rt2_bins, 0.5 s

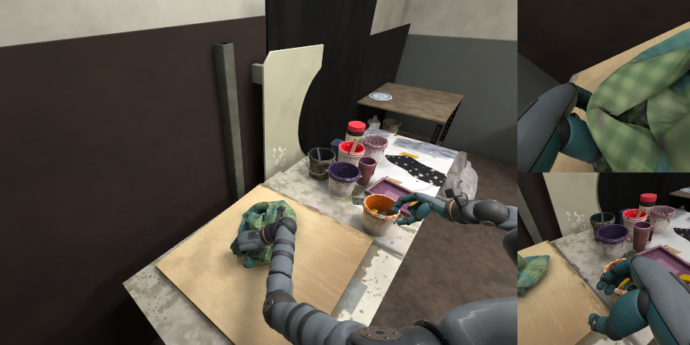R 499 -103 219, 14 63 -76, 99 -14 6, 35, tips 15 22 124, 23 72 125, 6 72 125, -10 40 66, -21 39 59. L 527 393 45, 3 23 -97, -19 -95 -23, 21, tips 15 -29 125, 24 -65 125, 6 -64 125, -10 -40 66, -22 -39 60. Camera -48 347 803, 81 -2 -58, -5 -100 -3

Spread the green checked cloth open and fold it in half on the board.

0 128 128 128 128 128 128 161 128 128 128 128 128 128 128 128 128 128 128 128 128 128 128 122 131 129 153 146 131 199 128 128 128 128 128 128 128 128 128 128 128 128 128 128 128
